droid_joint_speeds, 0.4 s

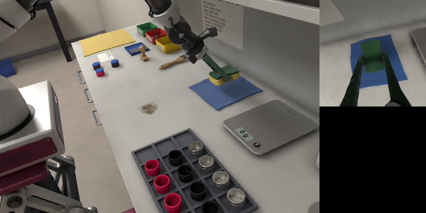R joints -11 57 -3 95 23 -10 -14, 734 82 69, 59 -1 -81, -1 -100 0, 50. Torso joints 330. Camera 264 -644 541, 23 79 -56, 91 -38 -16

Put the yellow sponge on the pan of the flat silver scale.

[0.02, -0.01, 0.00, 0.01, -0.01, 0.00, 0.00, 0.49, 0.000]
